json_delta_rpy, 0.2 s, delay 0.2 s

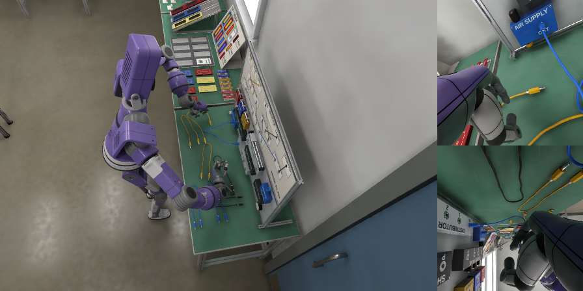R 457 -150 146, 52 76 39, -32 60 -73, 6, tips 18 32 106, 18 62 107, 6 44 74, -10 41 66. L 378 242 61, 0 0 -100, -93 -37 0, 11, tips 18 -29 106, 18 -65 108, 6 -44 74, -10 -40 66. Base. Camera 153 -886 1576, 17 50 -85, 98 -19 8

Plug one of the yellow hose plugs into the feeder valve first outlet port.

{"left": {"position": {"x": -13.2, "y": -35.4, "z": -1.3}, "rotation": {"roll": -0.8, "pitch": -0.7, "yaw": -4.0}, "grip": 0.12}}
